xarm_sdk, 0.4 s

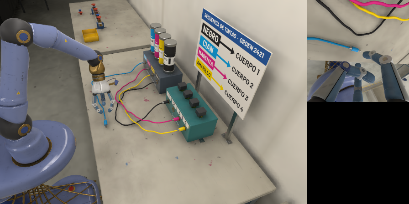R 399 105 940, -2 -42 -91, -7 -90 42, 33, tips 0 28 102, 20 11 147, -20 12 147. Camera 376 -669 1673, 25 69 -68, 94 -33 1
arm.set_servo_cartesian([399.4, 105.1, 940.0, 155.0, -0.4, -4.2])
arm.set_gripper_position(199)
arm.move_thumb(0.0, 28.4, 102.3)
arm.move_index(19.8, 11.2, 146.8)
arm.move_middle(-19.7, 11.6, 146.7)

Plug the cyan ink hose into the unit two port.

arm.set_servo_cartesian([388.6, 112.3, 925.3, 155.1, 0.0, -5.1])
arm.set_gripper_position(198)
arm.move_thumb(0.0, 28.3, 102.3)
arm.move_index(20.5, 10.7, 146.8)
